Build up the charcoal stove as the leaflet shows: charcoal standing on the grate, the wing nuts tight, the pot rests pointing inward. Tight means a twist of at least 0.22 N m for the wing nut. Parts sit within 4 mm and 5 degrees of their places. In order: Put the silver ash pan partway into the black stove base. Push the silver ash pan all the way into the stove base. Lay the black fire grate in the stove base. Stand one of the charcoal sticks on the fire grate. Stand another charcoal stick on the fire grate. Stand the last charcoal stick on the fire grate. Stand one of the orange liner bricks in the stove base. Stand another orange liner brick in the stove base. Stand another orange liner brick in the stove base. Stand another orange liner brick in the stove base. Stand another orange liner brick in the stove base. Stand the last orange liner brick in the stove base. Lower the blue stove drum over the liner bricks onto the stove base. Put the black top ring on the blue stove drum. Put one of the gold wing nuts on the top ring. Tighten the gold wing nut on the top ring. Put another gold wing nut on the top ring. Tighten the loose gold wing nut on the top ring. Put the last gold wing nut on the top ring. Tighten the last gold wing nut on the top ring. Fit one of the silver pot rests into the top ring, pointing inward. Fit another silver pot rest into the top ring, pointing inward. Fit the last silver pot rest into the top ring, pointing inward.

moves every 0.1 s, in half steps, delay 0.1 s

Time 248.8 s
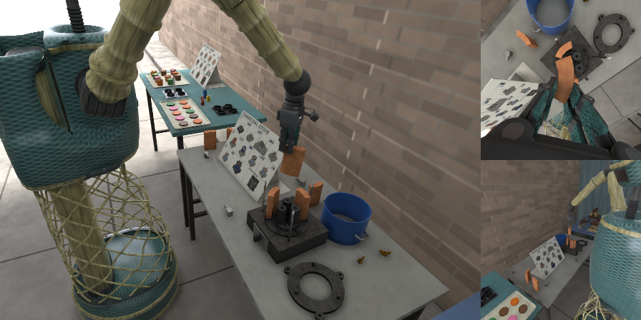C532 R546625474500600501454501411023e465487432

R492516390498468500500e475528418
R493522404498472500500e485512464
R497532436498480500500e506496514
R498538466498490500500e522498528
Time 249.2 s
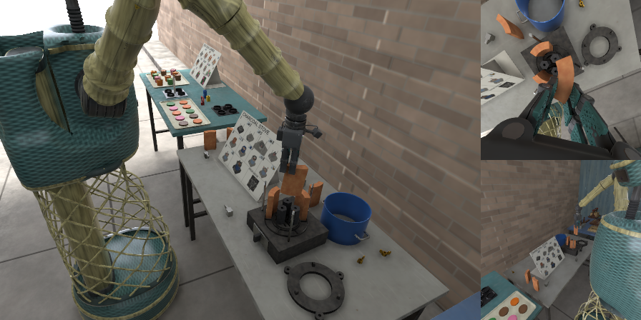C532 R544629453500600501473501404023e461491420

R498532488e522504518
R496520498498500498500e514508504
R496508500e508506500
R498504500e502502500
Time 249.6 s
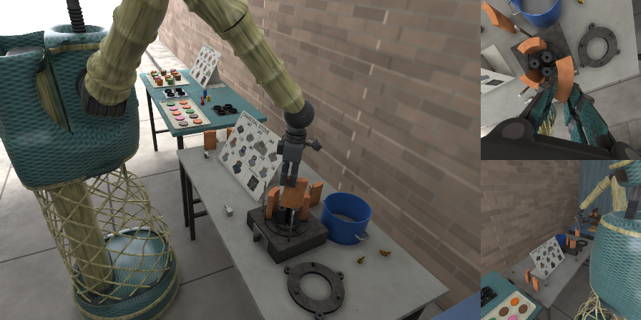C532 R544637449500600500478500403023e466492424

R502502500
hold
hold
hold
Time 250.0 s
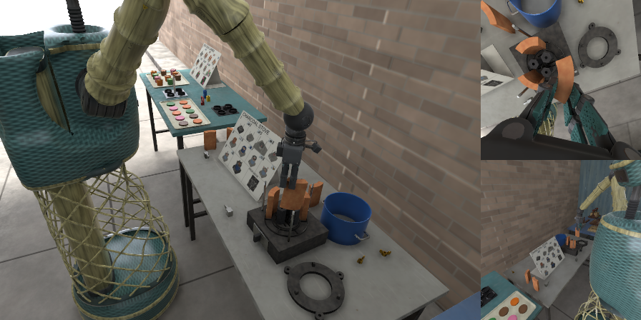C532 R545638449500600500478500403023e466492424

hold
hold
hold
hold
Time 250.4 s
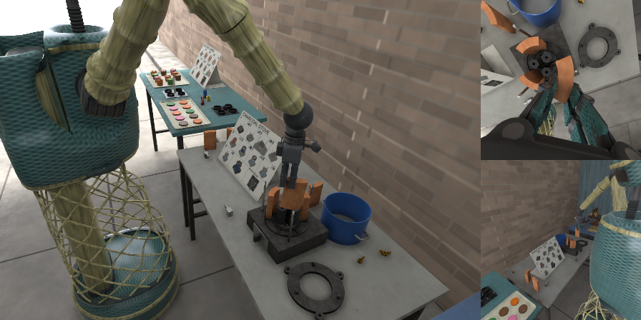C532 R545638449500600500478500403023e466492424

R496494504
R496494504
hold
hold
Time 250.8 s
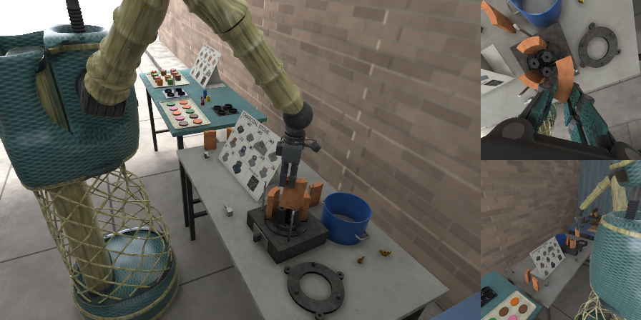C532 R544637449500600500478500403023e466492424

R504512500500498496500
R508532500498496492500
R504554500
R502566502
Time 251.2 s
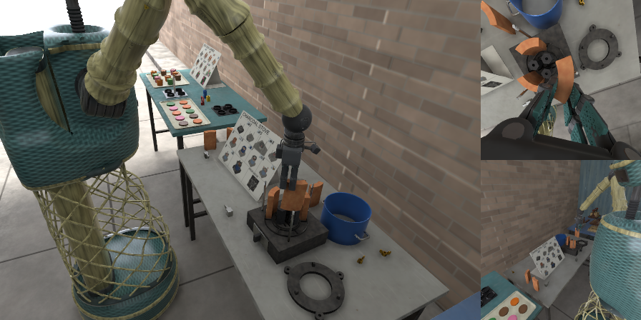C532 R545641449502600500479500402023e468493426

R498576500500500498500e548538509
R496576498e546542507
R496564500
R498548504
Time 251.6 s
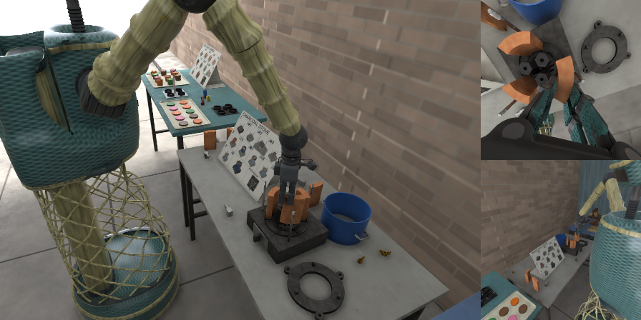C532 R545659449503600499479500402023e480502429

R498530504
R498518502
R498508500
hold
